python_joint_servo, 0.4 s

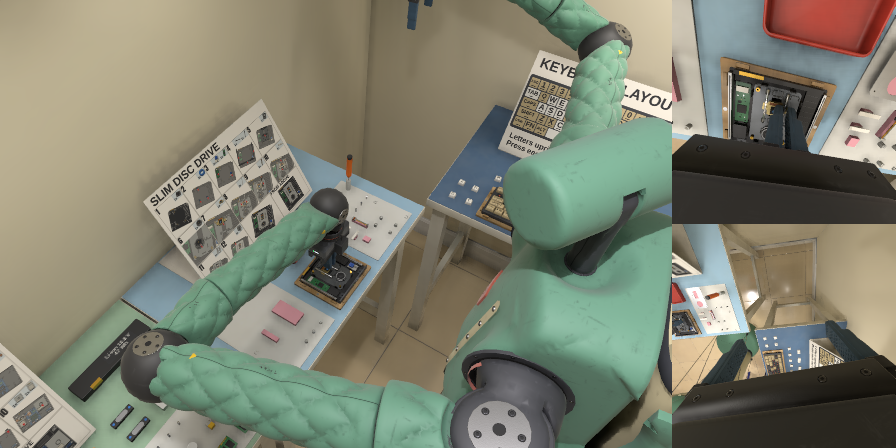R joints -27 87 54 105 95 -116 14, 543 -718 1225, 0 0 -100, 0 -100 0, 110. L joints 80 11 -100 112 -104 83 -84, 534 -182 831, -1 1 -100, -12 -99 -1, 5. Torso joints 672. Camera 174 535 1978, 27 -57 -78, -90 -44 0
right.servo_j([-0.472, 1.525, 0.941, 1.829, 1.649, -2.028, 0.246])
right.gripper.move(0.110)
left.servo_j([1.389, 0.198, -1.750, 1.951, -1.820, 1.442, -1.471])
left.gripper.move(0.005)
torso.move(0.672)

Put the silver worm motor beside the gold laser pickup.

left.servo_j([1.396, 0.196, -1.737, 1.956, -1.810, 1.451, -1.443])
left.gripper.move(0.009)
